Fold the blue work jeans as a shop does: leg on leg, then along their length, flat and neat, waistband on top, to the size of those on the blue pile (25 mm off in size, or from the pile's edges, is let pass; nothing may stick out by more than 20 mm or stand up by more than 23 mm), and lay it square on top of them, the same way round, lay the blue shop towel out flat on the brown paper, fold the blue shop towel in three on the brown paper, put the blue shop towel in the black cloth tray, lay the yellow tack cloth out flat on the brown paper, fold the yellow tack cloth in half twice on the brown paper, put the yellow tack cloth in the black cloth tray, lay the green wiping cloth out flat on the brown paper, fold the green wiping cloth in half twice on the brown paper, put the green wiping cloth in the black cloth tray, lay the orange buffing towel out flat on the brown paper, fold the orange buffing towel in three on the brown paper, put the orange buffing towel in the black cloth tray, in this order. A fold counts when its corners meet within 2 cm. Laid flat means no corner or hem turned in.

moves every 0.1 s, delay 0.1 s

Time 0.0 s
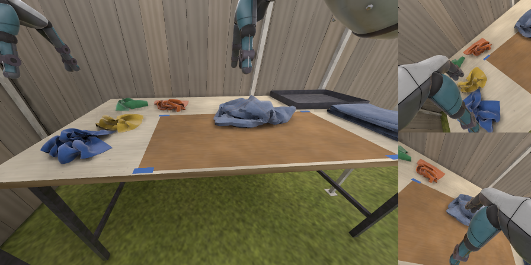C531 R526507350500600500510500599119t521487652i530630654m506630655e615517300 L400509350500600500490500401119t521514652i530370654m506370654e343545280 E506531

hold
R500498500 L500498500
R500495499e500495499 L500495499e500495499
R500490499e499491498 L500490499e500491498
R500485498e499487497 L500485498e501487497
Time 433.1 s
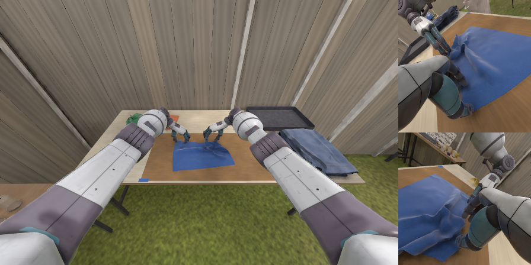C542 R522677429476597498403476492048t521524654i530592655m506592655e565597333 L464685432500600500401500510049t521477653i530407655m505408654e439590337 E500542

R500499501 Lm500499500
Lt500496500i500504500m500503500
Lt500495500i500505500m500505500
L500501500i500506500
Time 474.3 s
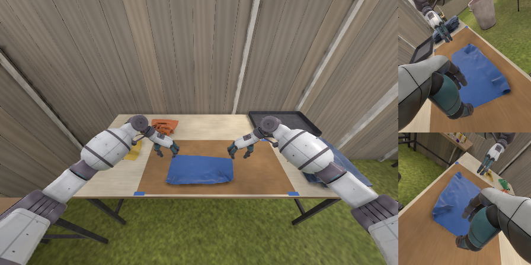C542 R558659376500600500400500504050t522523653i530593654m506593655e634613281 L451659379500600500400500500050t521477653i530407654m506407655e371617288 E500542

R500502502 L500501502
R500502502 L500501502
hold
hold
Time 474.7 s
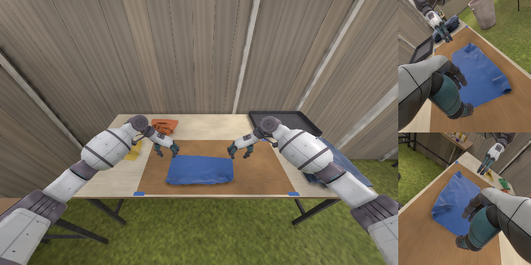C542 R558660376500600500400500504050t522523653i530593654m506593655e634613280 L451660379500600500400500500050t521477653i530407654m506407655e371617287 E500542

hold
R500500500
R495505505500501500500 L504505507
R486515515500502501500 L511515520500501500500
R480523522500503501500 L516523529499503500500
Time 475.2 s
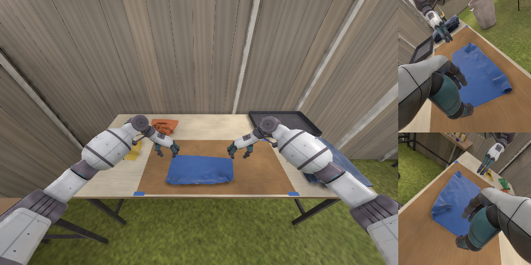C542 R557661377500600500400500505050t522523653i530593654m506593655e633614281 L452661380500600501400500500050t521477653i530407654m506407655e372618288 E500542

R479525525500504501500 L518526532
R480524524501504502500 L518524531501502500500
R481524520501504502500 L517523526501502500500
R486524513501503501500 L512524518501502500500
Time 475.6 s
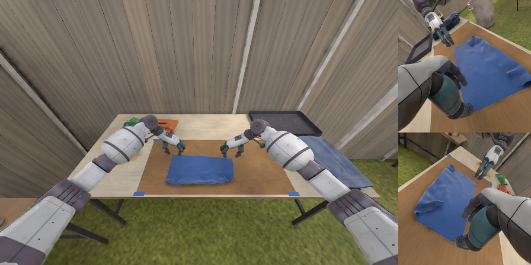C542 R549671387497600500401497510050t522523653i530593654m506593655e622619287 L459671393501600499400501504050t521477653i530407654m506407655e385620298 E500542

R494524506 L505525508
R499521501 L500522502
R500514500 L500515499
R500509500 L500508499
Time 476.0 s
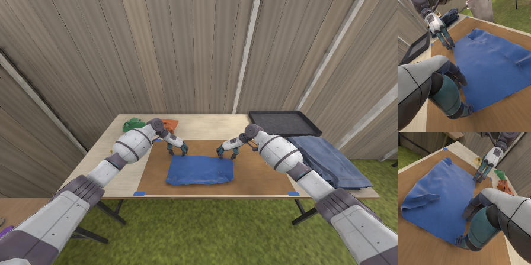C542 R545682390496600500401496513050t522523653i530593654m506593655e616623289 L462682398501600499400501506050t521477653i530407654m506407655e393622302 E500542

R500508500 L500507500
R500506500 L500506500
Lt500499500
hold
